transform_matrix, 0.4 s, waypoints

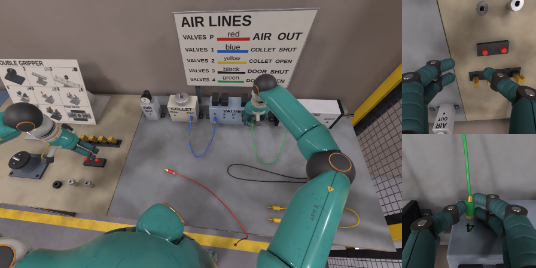R 594 -273 56, 12 2 -99, -6 100 1, 6, tips 0 -11 144, 12 12 147, -12 13 146. L 348 321 160, 9 -1 -100, 16 99 0, 40, tips 0 29 145, 12 -28 147, -12 -28 146. Base. Camera 106 -171 732, 51 14 -85, 13 -99 -8
right matrix: -0.991 -0.060 0.116 0.594 -0.058 0.998 0.017 -0.273 -0.117 0.010 -0.993 0.056; gripper: 0.006; thumb: 0.000 -0.011 0.144; index: 0.012 0.012 0.147; middle: -0.012 0.013 0.146
left matrix: -0.983 0.164 0.085 0.348 0.163 0.986 -0.015 0.321 -0.087 -0.001 -0.996 0.160; gripper: 0.040; thumb: 0.000 0.029 0.145; index: 0.012 -0.028 0.147; middle: -0.012 -0.028 0.146
base: 0.000 0.000 0.000

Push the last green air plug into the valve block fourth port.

right matrix: -0.990 -0.057 0.126 0.599 -0.055 0.998 0.018 -0.273 -0.127 0.011 -0.992 0.056; gripper: 0.000; thumb: 0.000 0.013 0.132; index: 0.012 -0.009 0.137; middle: -0.012 -0.007 0.137
left matrix: -0.983 0.164 0.084 0.349 0.163 0.986 -0.015 0.321 -0.085 -0.001 -0.996 0.159
